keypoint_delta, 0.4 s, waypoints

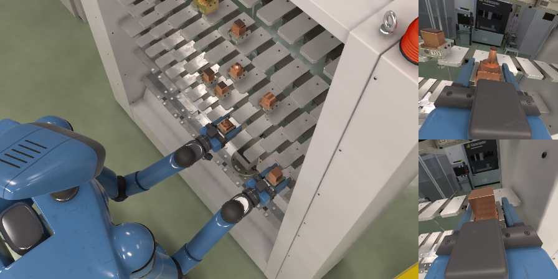R 221 1471 681, 78 0 62, 62 0 -78, 59. L 56 1471 890, 78 0 62, 62 0 -78, 59. Base. Camera 2596, -2 87 49, 100 2 0

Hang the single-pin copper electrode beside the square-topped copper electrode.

R498497499513501485489501514 L461498545488500515512500485 B500500500
